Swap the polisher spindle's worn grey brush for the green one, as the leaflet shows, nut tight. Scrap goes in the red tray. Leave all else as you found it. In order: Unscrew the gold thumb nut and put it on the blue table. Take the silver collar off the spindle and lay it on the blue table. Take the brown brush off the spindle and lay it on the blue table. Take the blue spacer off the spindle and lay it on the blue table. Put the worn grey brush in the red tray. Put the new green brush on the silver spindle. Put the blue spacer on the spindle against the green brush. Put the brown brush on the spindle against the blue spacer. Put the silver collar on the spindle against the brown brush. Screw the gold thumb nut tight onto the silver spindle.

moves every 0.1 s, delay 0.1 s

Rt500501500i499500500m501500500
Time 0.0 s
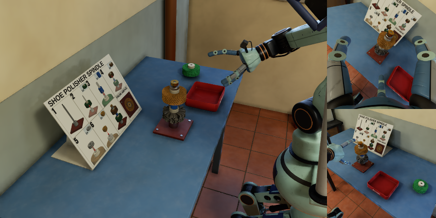C534 R553631501413548493500514599142t500418647i571541647m429541647e637563433

R494500501498501496500t500512500i490494500m510494500
R484499502496503491500
R474497503493505484500t500510499i491495499m509495499
R468495505491508477500t500507499i491495499m509495499
R465494506491511474500t500506500i490495500m510495500
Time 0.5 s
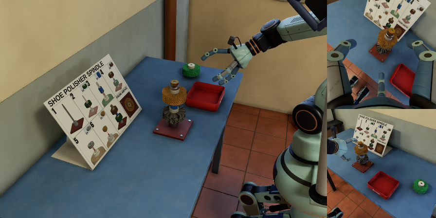C534 R544631503426567493511523597117t500433646i557533647m442533647e643560445

R466493506492513474500t500505500i490494500m510494500
R467493505493514474500t500506500i489494500m511494500
R465493506494516472500t500507500i490494500m510494500
R462492507495519469500t500508500i490494500m510494500
R461493508497519471500t500509500i490494500m510494500
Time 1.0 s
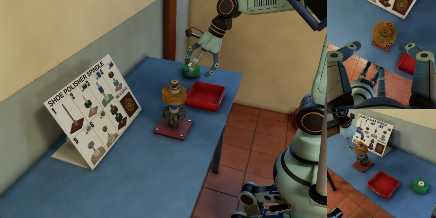C534 R526628506468595497548519585086t500443647i542524647m458524647e623558470

R462495508499518473500t500509500i490494500m510494500
R473502505500513481500t500509500i490494500m510494500
R485508503501508488500t500511500i495497500m505497500
R495507501500504494500t500512500i495497500m504497500
Rt500512500i496498500m504498500
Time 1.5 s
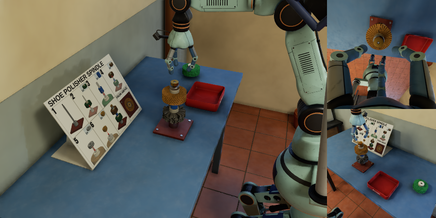C534 R514629508500600500568500573058t500459647i530517647m470517647e596567480

Rt500502500i495497499m505497499
Rt500512496i482489493m519489493
Rt500504499i496498499m504498499
R497507500t500514497i487493495m513493495
R493514498t500498502i509506503m491505503
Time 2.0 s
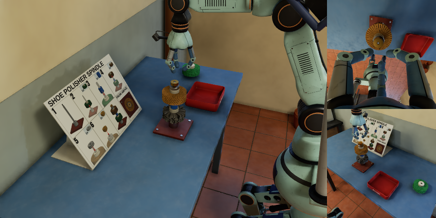C534 R514630508500600500569500573030t500472645i518510643m482511643e596567480

R489518497m491505503
R489518497500500501500
R493517498
R498517499
R500516500
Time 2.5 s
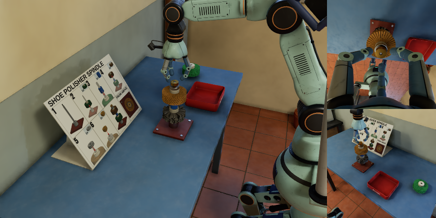C534 R510640507500600500569500573046t500469646i527516646m473515646e592569481

R500514501
R500509500
hold
R500500500
Rt500504500i497498500m504498500
Rt500505500
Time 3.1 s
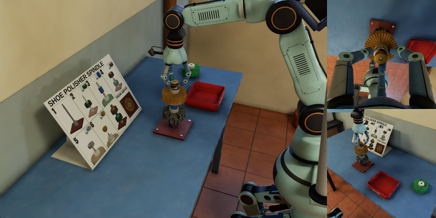C534 R510644507499600500569500573046t500469646i527516646m473515646e592569481

Ri497498500m504498500
Rt500505500i497498500m504498500
Rt500505500i497498500m504498500
Rt500505500i497498500m504498500
Rt500505500i497498500m500499500
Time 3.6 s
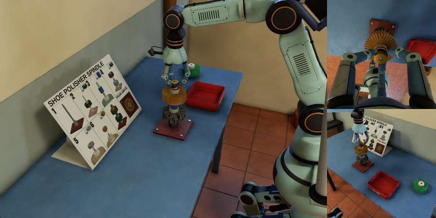C534 R510644507499600500569500573033t500477646i522513646m479512647e592569481

Rt500499500i497498501m499500500
Rt500499500i497498501
Ri496498500
Ri495497500
Ri495497500
Rt500503499i497498499m503498499
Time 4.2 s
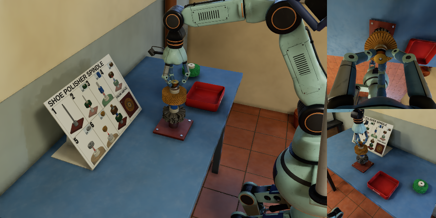C534 R510644507499600500569500573029t500477647i516510647m478513647e592569481

R500500500500498500500t500508497i491495495m510494496
R500500499500486500500t500512495i486492491m515491493
R500500499500472500500t500515494i482490489m518490491
R500500499500465500500t500516492i481487487m521489489
R500500499501463500500t500518491i479486485m523488487
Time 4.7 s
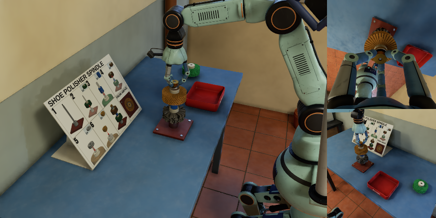C534 R509644507499600500539500592024t500479646i515509646m480511646e592569481

R500500500501458500500t500517492i480486486m522488488
R500499500500451500500t500515493i482487488m519489489
R500499500500449500500t500518491i479486486m522488487
R500499501500447500500t500520490i476485483m525486485
R500499501500447500500t500523488i474484481m527485483
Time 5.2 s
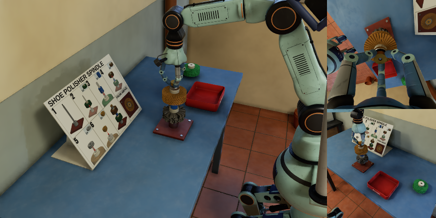C534 R509644506499600500452500588024t500479646i515509646m481511646e592569481

R500499502500448500500
R500499502501449500500i474483481
R500499503501448500500m525485484
R500499503500448500500
R499499503500448500500
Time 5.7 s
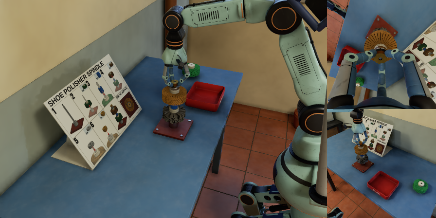C534 R509644506500600499400500509023t500479646i516508646m483511645e591569481

R499499503501448501500
R499499504501448501500
R498499504500448501500
R498499503500448500500i472485481m522483485
R497499503501448501500
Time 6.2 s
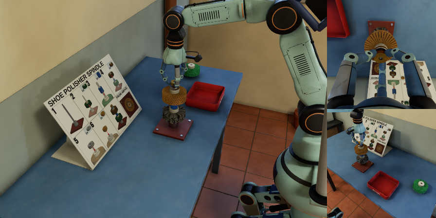C534 R510644506501600499437500422023t500479646i517508646m485512645e592569481

R497499503501447501500
R497499503501448501500i471486481m520482485
R496499503500448501500
R496499503500448501500
R496499502500448501500
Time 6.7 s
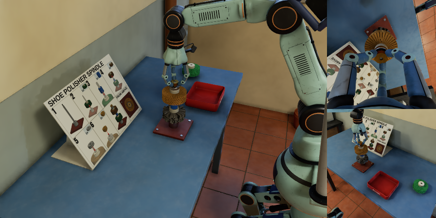C534 R510644506501600500531499405023t500480646i517509646m484513646e592569481

R496499501501448501500t501521489m521480484
R496499501500450501500
R496499500500467501500t501521489i472483480
R497499500500488501500
hold
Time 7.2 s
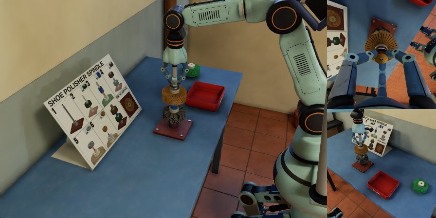C534 R510644507500600500584500446024t500481646i516510646m483513646e592569481

hold
Rt501517492i477485485m520485488
R496499500500505501500t500507497i490494495m507493496
R496499499500524501500t500499500i501500500m499500500
R497499499500544500500t500497500i502501500m497500500
R497499500500553500500t500495500i502502500m495500500
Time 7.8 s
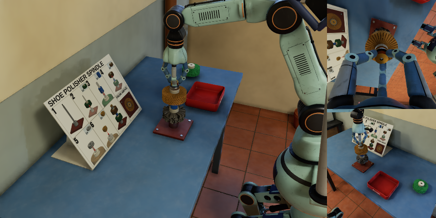C534 R510643507500600500570500429028t500480646i519511647m482515646e592569481

R498500500500556500500t500492500i506505499m492501500
R500500500500554500500i506505499m495501501
R500500500500555500500i505504499
R500500500500554500500t500499501i502501500m499499500
R500500500500553500500i499499500
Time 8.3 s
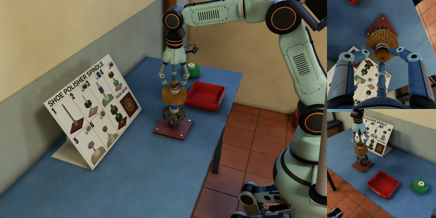C534 R509643507500600500475500403043t500471646i527516646m475515647e592569481

R501500500500554500500
R501500500500554500500
R501500500500554500500
R500500500500554500500
R500500500500554501500
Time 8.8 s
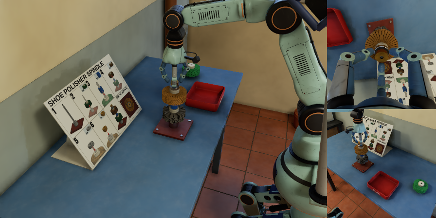C534 R510643507500600500404500471042t500471647i525515646m475514646e592569481

R500500500500553501500
R500500500499553500500
R500500500499554500500
R500500500500554500500
R501500500500554500500
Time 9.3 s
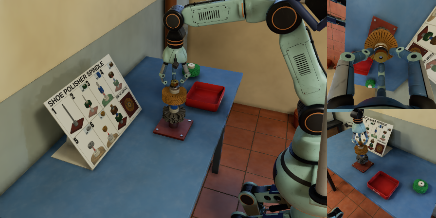C534 R509643507499600500425500566042t500471647i525515646m475514646e592569481

R500500500500554500500
R500500500500553500500
R500500500500553500500
R500500500500554500500
R500500500500554500500
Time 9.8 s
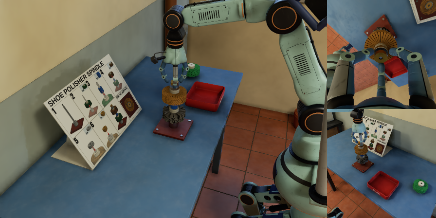C534 R510643507500600500517500599042t500471647i525515646m475514646e592569481

R500500500500555501500
R500500500500553501500
R501500499500553500500
R500501499500554500500
R500501500500550500500t500506500i496498500m504498500
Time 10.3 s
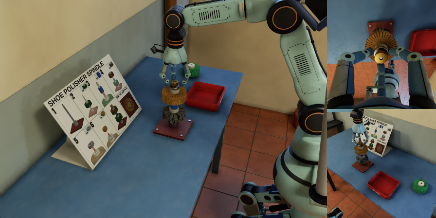C534 R510643507500600501593500537042t500471647i525515646m475514646e592569481

R500500500500532500500
R500499500500513500500t500506500i496498500m504498500
R500500500t500506500i496497500m504498500
R501500500500501500500t500506500i496497500m504498500
R501500500500501500500t500501500i496497500m500500501
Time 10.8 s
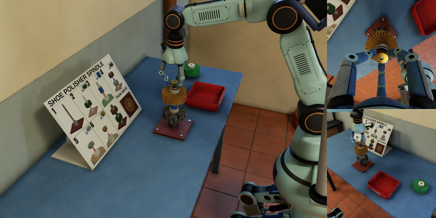C534 R510643507500600501600500498029t500479647i520512646m479512647e592569481

R500500500500501500500i496498500m499500500
R500500500500502500500t500510496i491495496m510494496
R500500500500498500500t500517492i484491491m519489490
R500500500500478500500t500516493m518490491
R500500500500457500500t500517492i483489490m519489490
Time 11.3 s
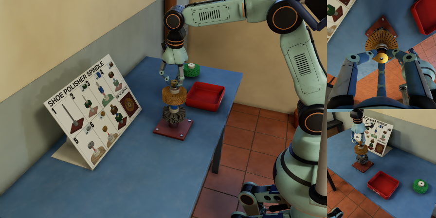C534 R510643507500600501600500502025t500481647i517511646m481511646e592569481

R500500500500448500500t500518492i482488489m520488489
R500500500500446500500t500520490i480487487m523487486
R500500500500445500500t500522489i478485485m525485484
R501499500500446500500t500523488i477484484m526485483
R501499500500446500500m526485484
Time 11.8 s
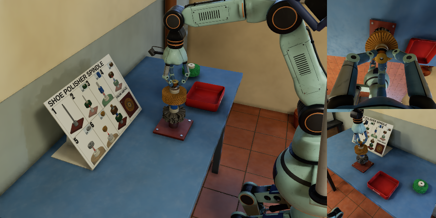C534 R510643507499600500554500584024t500481647i516511646m481511646e592569481

R501499501501445500500
R501499501501445500500
R500499501500446500500
R500499501500445500500
R500499501501446500500
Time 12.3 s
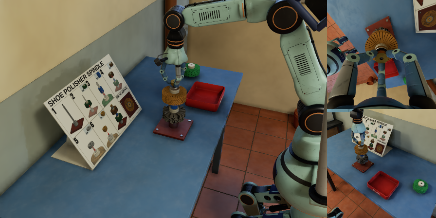C534 R510643506499600499455500589024t500481647i517510646m482511646e592569481

R500499501501446500500
R500499501500445500500
R499499502500445500500
R499499502500445500500
R499499502501446500500i477484484m524484484
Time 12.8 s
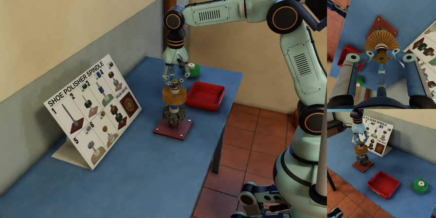C534 R510643506500600499400500508024t500481647i517510646m482511646e592569481

R499499501501445501500
R499499501500445501500
R499499501500446500500
R499499501500446500500
R499499501500445500500
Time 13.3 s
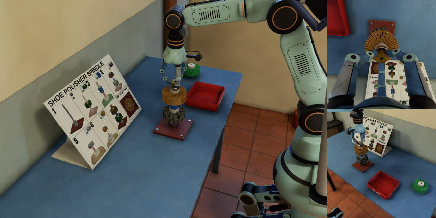C534 R510643506500600500442500419024t500481647i517510646m482511646e592569481

R499499501500446501500
R499499500500446501500
R499499500501446500500
R499499500501445500500
R499499500500445500500t500522488i477483484m523483484
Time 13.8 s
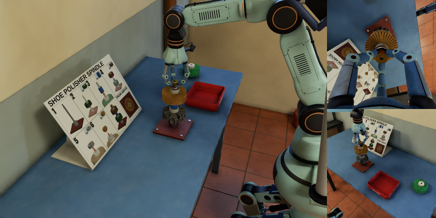C534 R510643506501600501540500408024t500481647i517511646m482511646e592569481

R500499500500450500500
R500499500500469500500
hold
Rt500520490i481484487m521485487
Rt500516492i485486490m516487490
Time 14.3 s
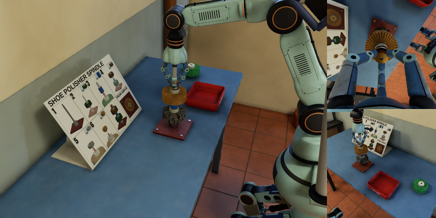C534 R510643507500600501584500446024t500481647i517510646m482511646e592569481

hold
Rt500517492
Rt500509497i492493496m509494496
Rt500501500i499500500m501500500
R499499500500513500500t500498500i502501500m499501500
R500500500500534500500t500496500i503502500m497502500
R500501500500549500500t500491499i506504499m493503499
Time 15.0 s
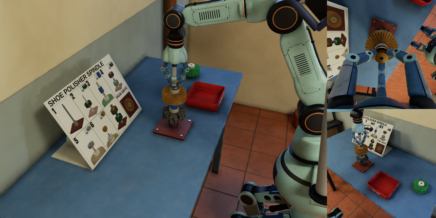C534 R510643507500600501575500434029t500478647i520511647m480512647e592569481

R500500500499553500500t500491499i506504500m494503500
R500500500499553500500t500495499i504502500m497501500
R500500500500554500500t500499500
R500500500500554500500t500501500
R500500500500553500500
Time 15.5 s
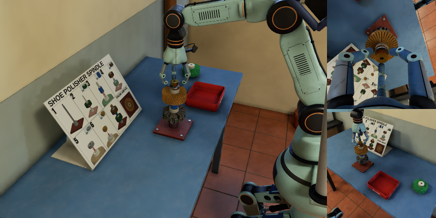C534 R510643507500600500494500400043t500470646i525515646m474514646e592569481

R500500500500555500500t500501500
R500500500500554500500
R500500500500554500500
R500500500500553500500
R500500500500553500500
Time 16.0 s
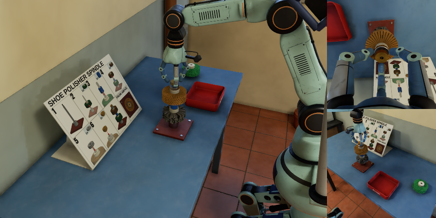C534 R510643507500600500408500462042t500471646i525514646m475514646e592569481

R500500500499553500500
R500500501499553500500
R500499501500553500500
R500499500500554500500
R500500499500553500500
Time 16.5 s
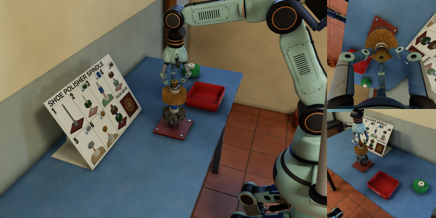C534 R510643507500600500419500558042t500471646i525514646m475514646e592569481

R499500500500553500500
R499500500500554500500
R500500500500554500500
R500501500500553501500
R500501500500553501500
